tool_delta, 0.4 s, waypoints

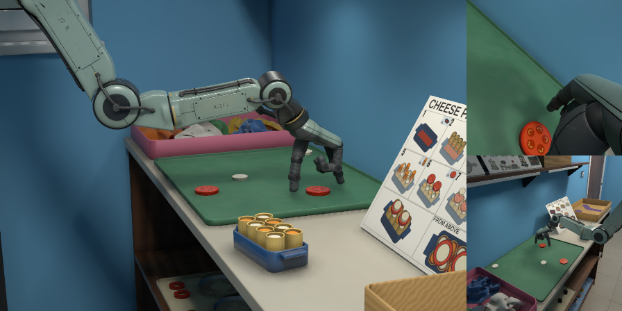R 188 467 1715, 0 100 1, 90 -1 43, 73, tips 20 -6 149, 20 122 149, 8 52 90, -13 48 80. Base. Camera 501, 0 23 97, 100 2 0

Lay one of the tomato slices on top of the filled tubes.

R499502509499500500475t500518500i500483501m500500500r500500500 B500500500
